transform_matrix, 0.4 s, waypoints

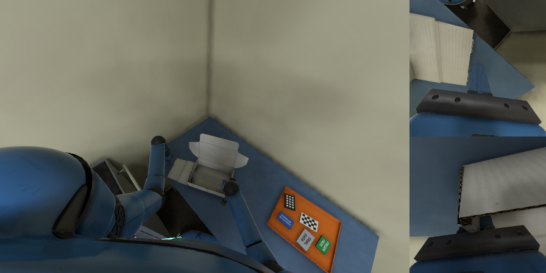R 473 -26 24, 48 -1 -88, 2 100 0, 14. L 485 402 42, 0 -5 -100, 3 100 -5, 0. Base. Camera 99 22 893, 61 19 -77, 30 -95 0
right matrix: -0.877 0.023 0.479 0.473 0.022 1.000 -0.009 -0.026 -0.479 0.003 -0.878 0.024; gripper: 0.014
left matrix: -1.000 0.027 -0.004 0.485 0.027 0.998 -0.054 0.402 0.002 -0.054 -0.999 0.042; gripper: 0.000
base: 0.000 0.000 0.000

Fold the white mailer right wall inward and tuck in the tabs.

right matrix: -0.866 0.030 0.499 0.472 0.026 1.000 -0.015 -0.028 -0.499 0.000 -0.866 0.008; gripper: 0.009
left matrix: -1.000 0.026 -0.006 0.486 0.026 0.998 -0.054 0.400 0.005 -0.054 -0.999 0.028; gripper: 0.004
